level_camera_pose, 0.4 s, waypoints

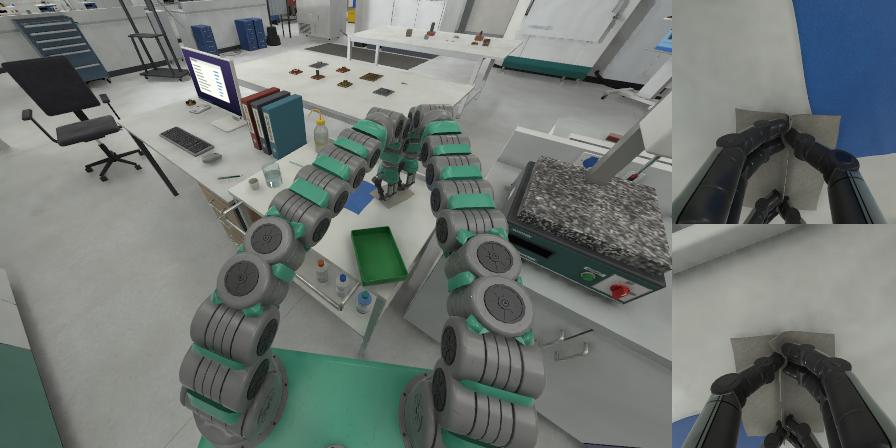R 285 621 768, 1 100 -1, 60 -1 -80, 0, tips 0 -8 146, 12 5 147, -12 5 147. L 198 622 703, 2 100 0, -61 1 80, 0, tips 0 8 145, 12 -4 146, -12 -5 147. Camera 639, 0 75 66, 100 0 0
R571655442501600499560499420000t500500500i500500500m500500500 L550655426502600500439501580000t500500500i500500500m500500500

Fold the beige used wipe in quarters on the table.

R573648439499600502549502413000t500510496i500492497m500493497 L549648426501600503451498587000t500492497i500505498m500507497
